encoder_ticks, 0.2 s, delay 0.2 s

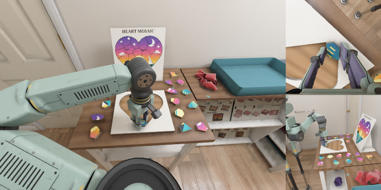R joints -71 105 66 143 63 92 66, 492 -24 892, 0 0 -100, -63 78 0, 37. Torso joints 586. Base. Head -5 46. Camera 236 -7 1317, 69 -6 -72, -9 -100 0
1239,3242,2804,3670,2760,3091,2797,37,586,0,0,2048,1989,2570

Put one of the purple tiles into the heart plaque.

1261,3288,2787,3621,2722,3088,2708,44,586,0,0,2048,1988,2570
